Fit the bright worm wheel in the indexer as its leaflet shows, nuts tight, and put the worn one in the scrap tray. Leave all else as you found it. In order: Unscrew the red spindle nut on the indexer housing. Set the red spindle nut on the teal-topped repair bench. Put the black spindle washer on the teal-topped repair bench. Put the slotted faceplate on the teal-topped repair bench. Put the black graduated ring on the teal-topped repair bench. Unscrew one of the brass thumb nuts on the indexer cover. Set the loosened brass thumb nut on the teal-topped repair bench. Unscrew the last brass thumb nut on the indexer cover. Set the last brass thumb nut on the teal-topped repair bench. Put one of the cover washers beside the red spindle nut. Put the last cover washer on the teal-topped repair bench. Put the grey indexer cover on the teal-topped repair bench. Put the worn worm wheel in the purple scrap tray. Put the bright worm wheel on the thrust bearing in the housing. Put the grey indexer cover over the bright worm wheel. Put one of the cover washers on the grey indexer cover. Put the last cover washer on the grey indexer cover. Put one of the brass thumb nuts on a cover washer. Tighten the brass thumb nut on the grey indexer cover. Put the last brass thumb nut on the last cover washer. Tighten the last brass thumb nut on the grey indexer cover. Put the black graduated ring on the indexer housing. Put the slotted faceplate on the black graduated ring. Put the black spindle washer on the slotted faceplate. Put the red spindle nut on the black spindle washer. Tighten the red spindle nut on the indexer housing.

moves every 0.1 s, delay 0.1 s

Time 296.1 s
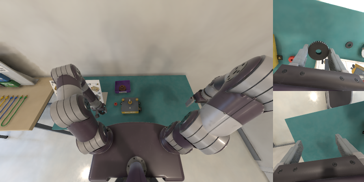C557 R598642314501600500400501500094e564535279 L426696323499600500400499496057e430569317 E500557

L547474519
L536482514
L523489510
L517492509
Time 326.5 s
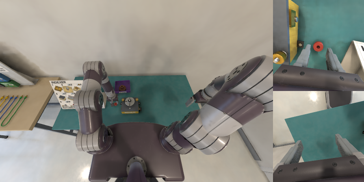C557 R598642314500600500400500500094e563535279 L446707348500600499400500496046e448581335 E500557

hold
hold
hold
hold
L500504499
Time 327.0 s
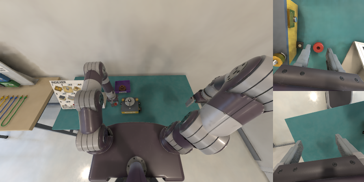C557 R598642314500600500400500500094e563535279 L446708348500600499400500496046e448582335 E500557

L500509498
L500511498
L500511498
L500508499
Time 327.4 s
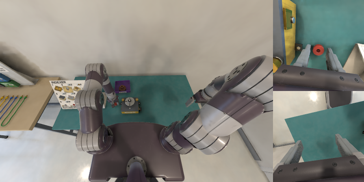C557 R598642314500600500400500500094e563535279 L446712348500600499400500496046e448585336 E500557

L500505499
L500502499
hold
hold
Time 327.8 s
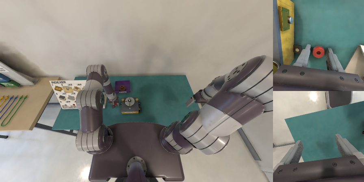C557 R598642314500600500400500500094e563535279 L446714348500600499400500496046e448588337 E500557

L499499499500500500460
L499499499500500500460
L500499499500500500469
hold
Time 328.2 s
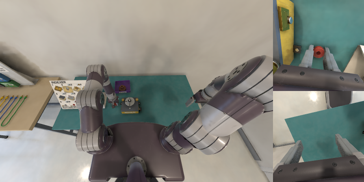C557 R598642314500600500400500500094e563535279 L446714348500600499400500496030e448588337 E500557

hold
hold
L499495499
L499489499500497500500
L501482499500482500500
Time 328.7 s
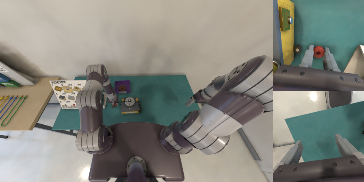C557 R598642314500600500400500500094e563535279 L446713348500600499400500496030e448587337 E500557

L503476499500465500500
L506468499500458500500
L511462499500456500500
L520460498500456499500
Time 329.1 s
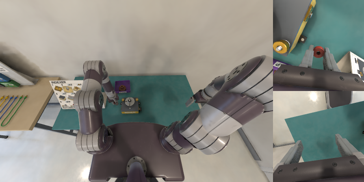C557 R598642314500600500400500500094e563535279 L447703348500600500411500455030e449577333 E500557

L529460497500456499500
L536463496499457499500
L541468496499456499500
L544475496499456499500
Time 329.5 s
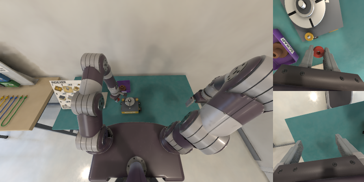C557 R598642314500600500400500500094e563535279 L459686348500600500458500409030e458563326 E500557

L544482497500457499500
L539490496500456499500
L532496497500456499500
L522502498500456498500
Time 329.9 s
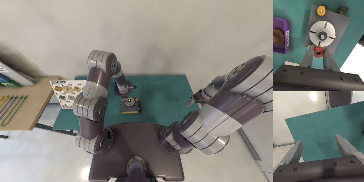C557 R598642314500600500400500500094e563535279 L476678347499600500522500402030e470557319 E500557

L512506498500459499500
L505507499500474499500
L501506499
hold
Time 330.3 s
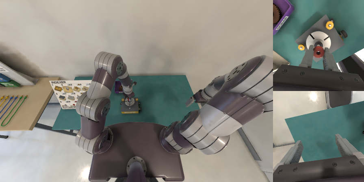C557 R598642314500600500400500500094e563535279 L483680346500600500570500428030e474559320 E500557

hold
hold
L499500499
L499500500
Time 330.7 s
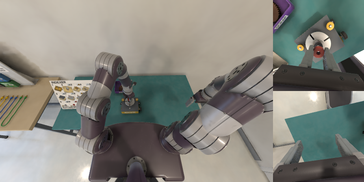C557 R598642314500600500400500500094e563535279 L483681346500600500570500429030e474560320 E500557

L499501500
L499502500
L500502499
L500502499
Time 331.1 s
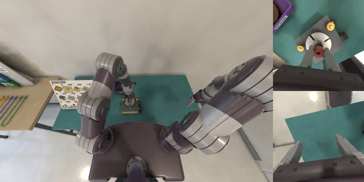C557 R598642314500600500400500500094e563535279 L483682347500600500570500429030e474561321 E500557

L499503499
L499504499
L499504499
L499503499
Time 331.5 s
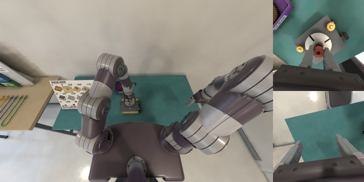C557 R598642314500600500400500500094e563535279 L483684347500600500570500429030e475562322 E500557

L499502499
hold
hold
L500500499501525500500
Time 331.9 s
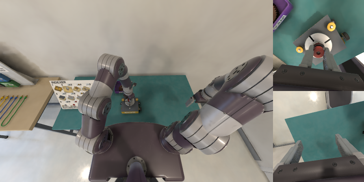C557 R598642314500600500400500500094e563535279 L483685347500600500570500429030e475563322 E500557

L500500499501549500500
Re500501500 L500500498501559500500e502499503
L500500498501560500500
L500500498501560500500
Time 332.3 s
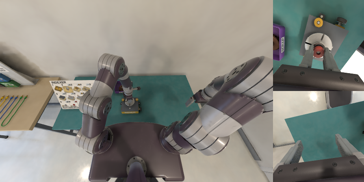C557 R598642314500600500400500500094e563536279 L483685346500600500508500400030e475563322 E500557

L500500498501559500500
L500500498501560500500
L500500498500560500500
L500500498500560500500
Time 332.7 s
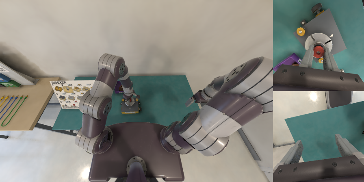C557 R598642314500600500400500500094e563536279 L483686346500600500428500431030e475563323 E500557

L500499498501560500500
L500499498500560500500
L500499498500560501500
L500499498501560501500
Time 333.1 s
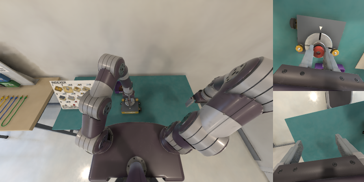C557 R598642314500600500400500500094e563536279 L483686346500600500401500514030e475563322 E500557

L499499498500559500500
L499499498500559501500
L499499498501560501500
L499499498500559500500
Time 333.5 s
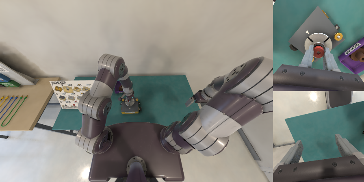C557 R598642314500600500400500500094e563536279 L483686346500600500449500586030e475563322 E500557

L499499498500560501500
L499499498501559501500
L499499498501559500500
L499499498500560500500
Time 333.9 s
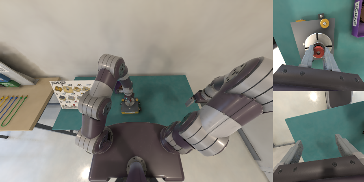C557 R598642314500600500400500500094e563536279 L483686346500600500535500594030e475563322 E500557

L499499498500560500500
L499499499501559500500
L499499499501555500500
L499499499500534500500
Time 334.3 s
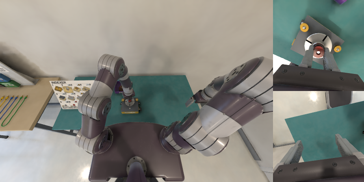C557 R598642314500600500400500500094e563536279 L483686346500600500595500532030e475563322 E500557

L499499499500513500500
hold
hold
L499499498500499500514
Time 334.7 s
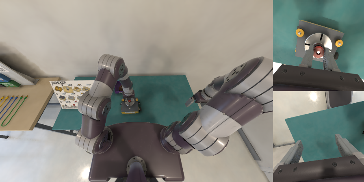C557 R598642314500600500400500500094e563536279 L483686347500600500599500511030e475563322 E500557

L499499498500499500509
L499499499500496500500
L499499500500476500500
L499500500500453500500
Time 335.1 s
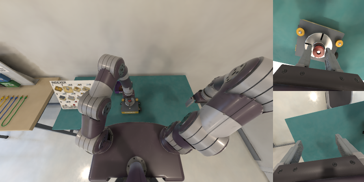C557 R598642314500600500400500500094e563536279 L483686346500600500598500519039e475563322 E500557

L499500499500442500500
L499499499500441500500
L500498499501440500500
L500499498501440500500
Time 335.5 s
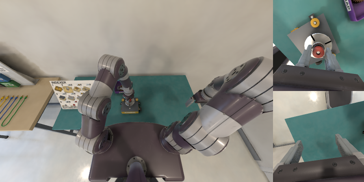C557 R598642314500600500400500500094e563536279 L483686347499600500551500586039e475564322 E500557

L499500498500440499500
L499500499500441499500
L499499499500441499500
L499499498499441499500
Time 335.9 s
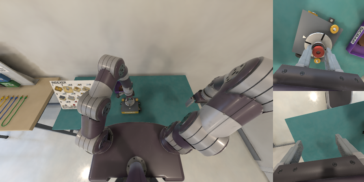C557 R598642314500600500400500500094e563536279 L483686347500600500464499593039e475564322 E500557

L499499498499440500500
L499499499500440500500
L500499499500441500500
L499499499500440499500
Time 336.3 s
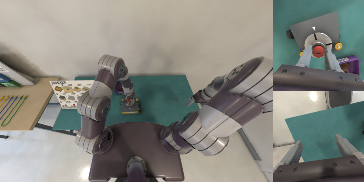C557 R598642314500600500400500500094e563536279 L483686346499600500405500531039e475564322 E500557

L499499499500440499500
L499499499500441500500
L500499499500440500500
L500499499500440499500
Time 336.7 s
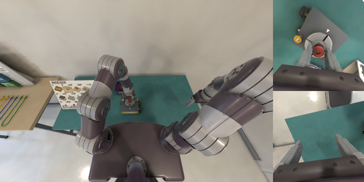C557 R598642314500600500400500500094e563536279 L483686346500600499417499445039e475564322 E500557

L499499499500441499500
L499499499500440500500
L499499499500440500500
L499499499500441500500
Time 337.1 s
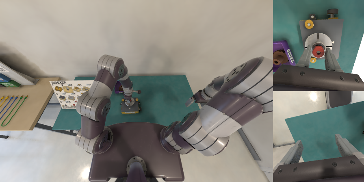C557 R598642314500600500400500500094e563536279 L483686346500600499491499400039e475564322 E500557

L499499498500441500500
L499499498501444500489
L499499499501465500500
L500500499500487500500
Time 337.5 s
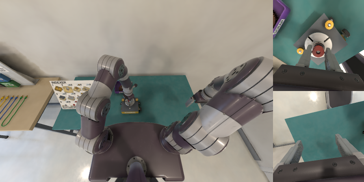C557 R598642314500600500400500500094e563536279 L483686346500600500567500426031e475564321 E500557

hold
L500500499500505500500
L500500499500526500500
L500500498500548500500
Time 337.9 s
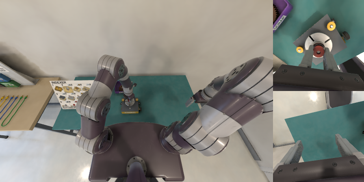C557 R598642314500600500400500500094e563536279 L483686346500600500566500424031e475564321 E500557

L500500498500558500500
L500500498500560500500
L500500498500560500500
L500500498500561500500
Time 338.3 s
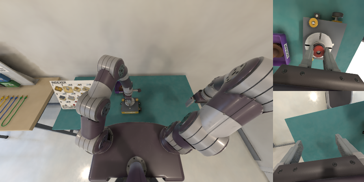C557 R598642314500600500400500500094e563536279 L483686346500600500487500401031e475564321 E500557

Re500501500 L500500498500561500500e501499503
L500500498500560500500
L500500498500559500500
L500500498500560500500
